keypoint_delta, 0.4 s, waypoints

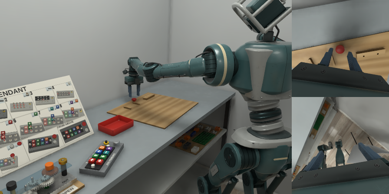R 662 344 1420, 0 100 0, 98 0 18, 110. L -73 496 1489, 0 100 0, 85 0 53, 46. Base. Camera 549, 0 33 95, 100 0 0

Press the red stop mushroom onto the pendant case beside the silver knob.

L500504500499500500499500500 B500500500
